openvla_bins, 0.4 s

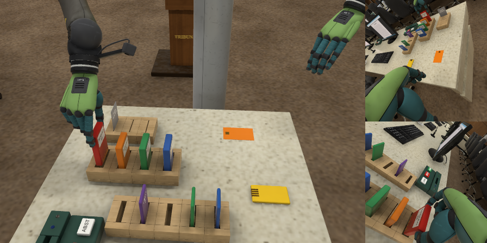R -201 26 738, 5 81 59, -9 59 -80, 37, tips 14 10 124, 15 80 125, 6 45 63, -10 42 56, -22 42 51. L 389 -169 870, 6 77 64, 80 -42 44, 96, tips 15 12 123, 21 -106 124, 4 -106 125, -13 -107 122, -28 -104 102. Camera 581, -1 -80 -60

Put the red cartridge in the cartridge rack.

128 142 138 128 128 128 58 128 128 128 128 128 128 128 128 128 128 128 128 128 128 128 128 128 128 128 128 128 255 128 128 128 128 128 128 128 128 128 128 128 128 128 128 128
